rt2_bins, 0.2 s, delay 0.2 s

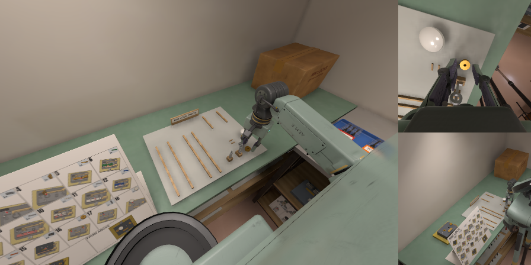R 438 -408 48, 1 0 -100, -97 -25 -1, 34. Base. Head -30 48. Camera 224 -39 534, 58 -34 -74, -50 -87 0

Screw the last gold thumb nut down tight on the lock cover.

0 128 127 124 127 129 128 189 128 128 128 128 128
